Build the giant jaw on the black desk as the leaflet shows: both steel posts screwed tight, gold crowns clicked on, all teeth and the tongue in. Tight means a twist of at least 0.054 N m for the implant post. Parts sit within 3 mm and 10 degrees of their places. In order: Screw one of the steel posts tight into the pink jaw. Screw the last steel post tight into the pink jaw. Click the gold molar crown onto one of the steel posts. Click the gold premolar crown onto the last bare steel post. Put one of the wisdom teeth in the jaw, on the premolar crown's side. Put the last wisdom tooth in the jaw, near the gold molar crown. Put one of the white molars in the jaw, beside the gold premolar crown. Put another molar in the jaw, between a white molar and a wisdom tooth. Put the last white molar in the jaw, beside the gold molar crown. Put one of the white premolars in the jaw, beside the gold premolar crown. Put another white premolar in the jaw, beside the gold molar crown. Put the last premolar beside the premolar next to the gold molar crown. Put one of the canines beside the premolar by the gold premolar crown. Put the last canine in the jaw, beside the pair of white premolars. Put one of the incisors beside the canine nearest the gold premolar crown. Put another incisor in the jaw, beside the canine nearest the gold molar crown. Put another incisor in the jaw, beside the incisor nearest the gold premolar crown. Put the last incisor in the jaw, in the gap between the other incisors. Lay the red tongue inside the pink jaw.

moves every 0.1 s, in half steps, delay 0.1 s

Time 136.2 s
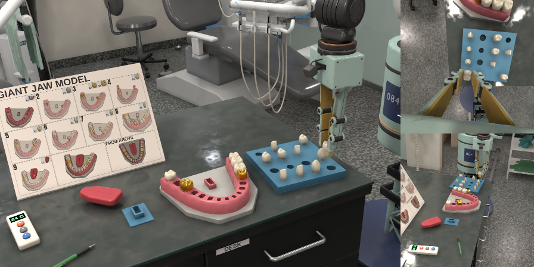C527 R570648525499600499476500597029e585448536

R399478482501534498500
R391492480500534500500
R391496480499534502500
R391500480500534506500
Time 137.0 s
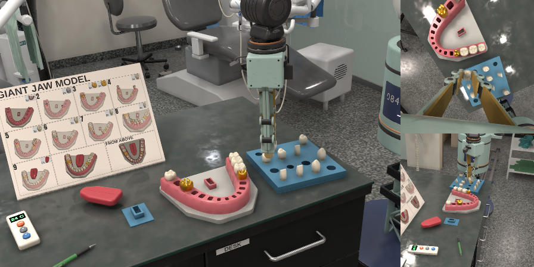C527 R528643517502600501523499597029e573452545

R393502481498534506500
R393502480500534506500
R393500481500534506500
R393502480499532504500
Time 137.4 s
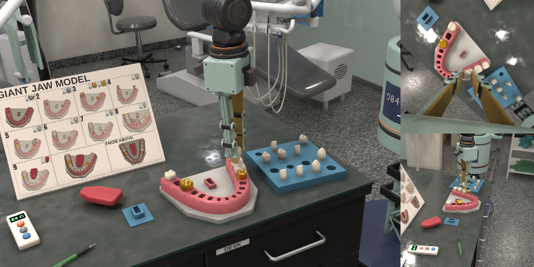C527 R507643513502600501546498589029e564460545

R394504479499532504500
R393506481499532504500
R397510482498534506500
R407518482498534506500
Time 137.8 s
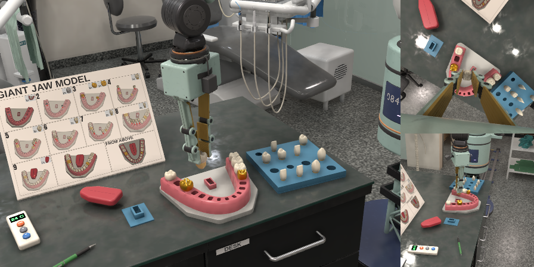C527 R485643509502600501565498576029e554470545

R427526486498528506500
R460536493
R488536499498504506500
R501524498
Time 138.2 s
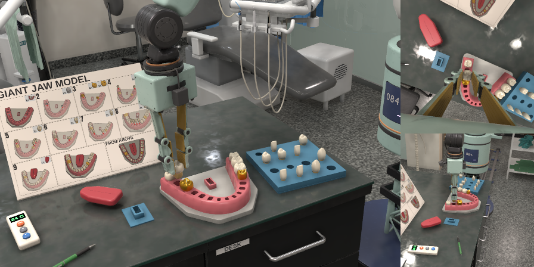C527 R472649507502600500577498564029e546481544

R502510499
hold
hold
hold
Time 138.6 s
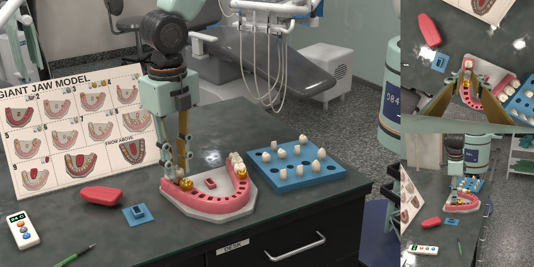C527 R472651506500600500577500564029e546481543

R500502500
R499506502
R499510502
R500512500
R500512500
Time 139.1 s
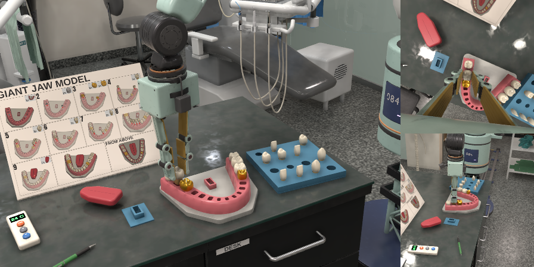C527 R472653507500600500577500564029e545482543

R500512500
R500512500
R502512501
R500512500
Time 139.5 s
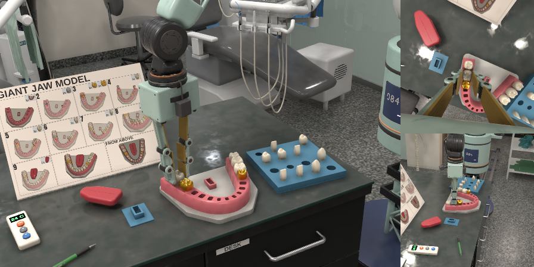C527 R472655507500600500577500564029e544484543

R500510500
R500510500
R500508500
hold
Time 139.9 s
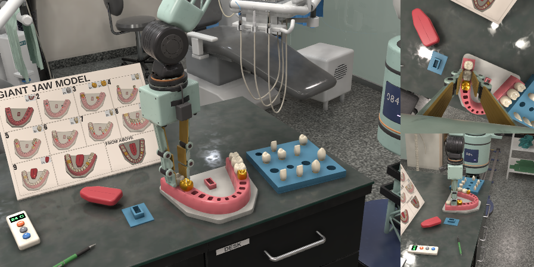C527 R472657507500600500577500564029e543485542

hold
R500500500
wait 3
R500500500500500500514
R500500500500500500507
hold
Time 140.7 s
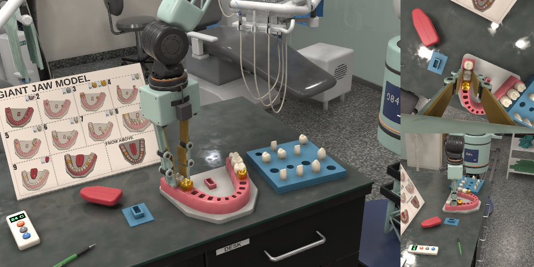C527 R472657507500600500577500564036e543485542

hold
hold
hold
R500498500
R500480500
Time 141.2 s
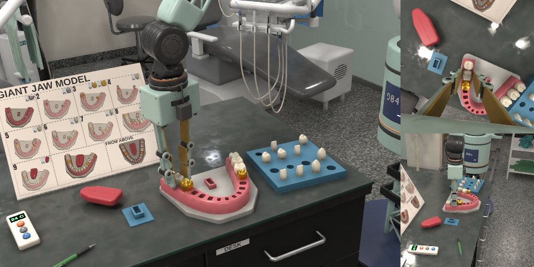C527 R472657507500600500577500564036e543485542

R504460501500498500500
R533456517500480500500
R567468535501460498500
R594484549501448498500
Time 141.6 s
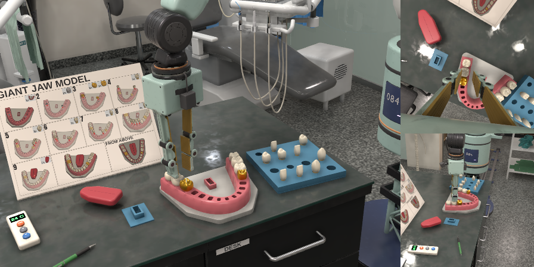C527 R477651509500600500570500571036e546480544

R601490553501444498500
R603498554502444499500
R603498554503444497500
R604500552503444497500
